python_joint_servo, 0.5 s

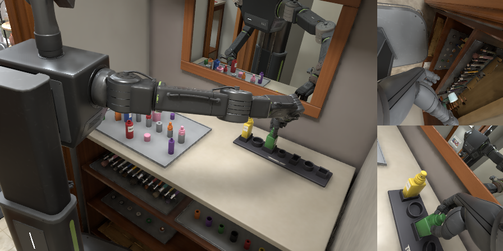R joints 82 74 -104 44 137 -49 -58, 500 -636 925, -1 0 -100, 98 19 0, 21, tips 12 20 104, 20 54 106, 6 54 105, -8 34 56, -18 33 50. L joints -54 7 2 97 107 -50 55, 147 114 714, 64 -73 22, -5 25 97, 81, tips 13 10 103, 18 -89 104, 3 -90 105, -11 -90 102, -24 -88 86. Torso joints 745. Base. Camera -605 -593 1621, 80 23 -56, 32 -94 8
right.servo_j([1.425, 1.283, -1.820, 0.775, 2.389, -0.849, -1.019])
right.gripper.move(0.021)
right.move_thumb(0.012, 0.020, 0.104)
right.move_index(0.020, 0.054, 0.106)
right.move_middle(0.006, 0.054, 0.105)
right.move_ring(-0.008, 0.034, 0.056)
right.move_little(-0.018, 0.033, 0.050)
left.servo_j([-0.943, 0.122, 0.041, 1.691, 1.859, -0.866, 0.966])
left.gripper.move(0.081)
left.move_thumb(0.013, 0.010, 0.103)
left.move_index(0.018, -0.089, 0.104)
left.move_middle(0.003, -0.090, 0.105)
left.move_ring(-0.011, -0.090, 0.102)
left.move_little(-0.024, -0.088, 0.086)
torso.move(0.745)
base.move(0.000, 0.000, 0.000)

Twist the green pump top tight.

right.servo_j([1.727, 1.378, -2.132, 1.236, 1.276, -0.670, 0.776])
right.gripper.move(0.003)
right.move_thumb(0.015, 0.041, 0.099)
right.move_index(0.018, 0.046, 0.103)
right.move_middle(0.005, 0.045, 0.102)
right.move_ring(-0.008, 0.034, 0.052)
right.move_little(-0.017, 0.033, 0.047)
